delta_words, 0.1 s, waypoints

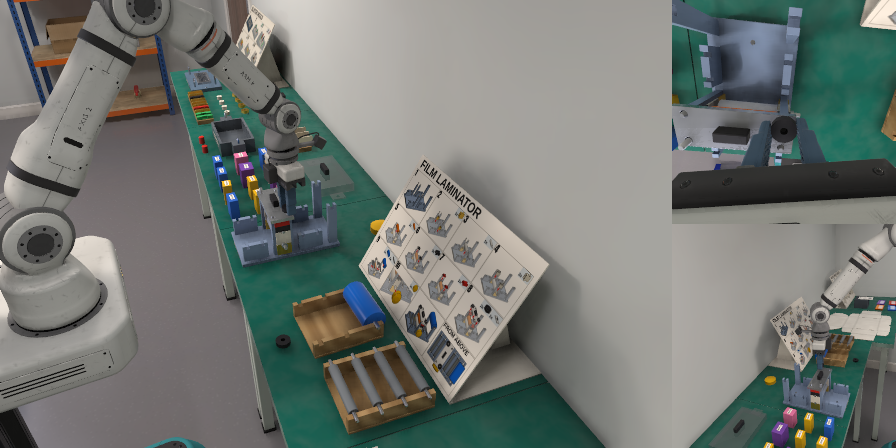R -128 653 1082, 0 100 0, 50 0 -87, 28. Base. Camera 789, -1 55 84, 100 3 0

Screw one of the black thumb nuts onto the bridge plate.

R down 6 cw 1 close 8 B500500500
